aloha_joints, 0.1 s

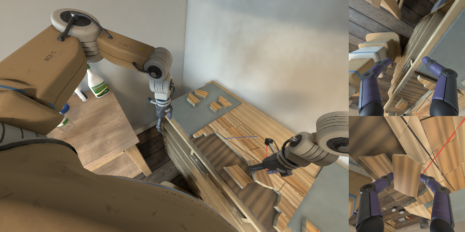R joints 95 31 -114 109 -69 -3 -129, 351 -234 81, 0 -1 -100, 43 -90 0, 51, tips 0 -34 146, 0 33 146. L joints 103 28 -114 106 -70 6 -13, 372 221 127, -1 0 -100, 100 0 -1, 68, tips 0 43 146, 0 -42 146. Torso joints 600. Base. Camera 86 33 603, 57 27 -78, 43 -90 0
[1.794, 0.484, -1.991, 1.857, -1.213, 0.099, -0.224, 0.54, 0.000, 0.043, 0.146, 0.000, -0.042, 0.146, 1.655, 0.534, -1.987, 1.896, -1.199, -0.054, -2.248, 0.40, 0.000, -0.034, 0.146, 0.000, 0.033, 0.146, 0.600, 0.000, 0.000, 0.000]

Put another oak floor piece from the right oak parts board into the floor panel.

[1.794, 0.485, -1.991, 1.858, -1.213, 0.098, -0.224, 0.54, 0.000, 0.043, 0.146, 0.000, -0.042, 0.146, 1.668, 0.342, -1.985, 1.818, -1.173, -0.010, -2.391, 0.29, 0.000, -0.015, 0.141, 0.000, 0.006, 0.139, 0.600, 0.000, 0.000, 0.000]
